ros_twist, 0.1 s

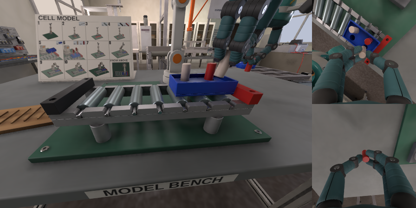R 571 -287 95, -1 6 -100, -18 98 6, 5, tips 0 -11 145, 12 12 146, -12 11 146. L 376 -103 124, -7 30 -95, 64 -72 -27, 5, tips 0 11 145, 12 -12 146, -12 -10 145. Base. Head 3 30. Camera 188 5 137, 87 5 -50, 6 -100 0

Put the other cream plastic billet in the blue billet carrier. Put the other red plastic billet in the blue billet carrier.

right_twist: {linear: {x: 0.000, y: 0.000, z: 0.000}, angular: {x: 0.00, y: 0.00, z: 0.00}}
right_gripper: {position: 0.000}
right_thumb: {thumb_x: 0.000, thumb_y: 0.000, thumb_z: 0.000}
right_index: {index_x: 0.000, index_y: 0.000, index_z: 0.000}
right_middle: {middle_x: 0.000, middle_y: 0.000, middle_z: 0.000}
left_twist: {linear: {x: -0.004, y: 0.002, z: -0.004}, angular: {x: 0.00, y: 0.00, z: 0.00}}
left_gripper: {position: 0.000}
left_thumb: {thumb_x: 0.000, thumb_y: 0.000, thumb_z: 0.000}
left_index: {index_x: 0.000, index_y: 0.000, index_z: 0.000}
left_middle: {middle_x: 0.000, middle_y: 0.000, middle_z: 0.000}
cmd_vel: {linear: {x: 0.000, y: 0.000}, angular: {z: 0.00}}
head: {pan: 0.00, tilt: 0.00}
